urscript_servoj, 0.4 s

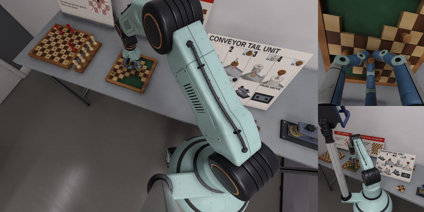R joints -28 54 73 0 49 -17, 539 303 36, -1 3 -100, 71 70 1, 10, tips 0 -12 146, 11 6 147, -12 7 146. Torso joints 320. Base. Head -5 69. Camera 24 205 695, 36 -3 -93, -9 -100 0
servoj([-0.4928, 0.9463, 1.2746, -0.0010, 0.8526, -0.2892])
rq_move(238)
set_thumb([0.000, -0.012, 0.146])
set_index([0.011, 0.006, 0.147])
set_middle([-0.012, 0.007, 0.146])
set_torso([0.320])
set_base([0.000, 0.000, 0.0000])
set_head([-0.0888, 1.1998])

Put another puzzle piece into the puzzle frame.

servoj([-0.4928, 0.9465, 1.2747, -0.0012, 0.8518, -0.2891])
rq_move(240)
set_thumb([0.000, -0.013, 0.146])
set_index([0.012, 0.007, 0.147])
set_middle([-0.013, 0.008, 0.147])
set_base([0.000, 0.000, -0.0006])
